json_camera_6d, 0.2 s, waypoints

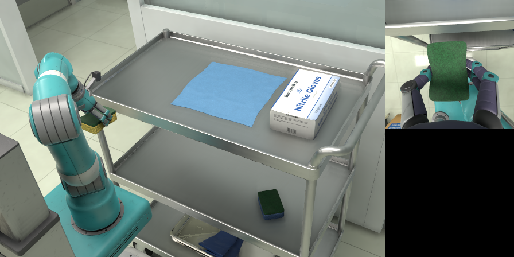R -269 -32 1262, 31 48 82, 83 29 -48, 48, tips 0 -33 123, 10 30 123, -10 30 123. Camera 1604, -10 -77 -63
{"arm": {"position": [-0.269, -0.032, 1.262], "rotation": [0.466, -0.830, 0.307, 0.829, 0.289, -0.479], "gripper": 0.048, "thumb": [0.000, -0.033, 0.123], "index": [0.010, 0.030, 0.123], "middle": [-0.010, 0.030, 0.123]}}

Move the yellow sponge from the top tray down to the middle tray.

{"arm": {"position": [-0.267, -0.016, 1.275], "rotation": [0.467, -0.829, 0.307, 0.829, 0.289, -0.479], "gripper": 0.033, "thumb": [0.000, -0.028, 0.122], "index": [0.010, 0.026, 0.123], "middle": [-0.010, 0.026, 0.122]}}
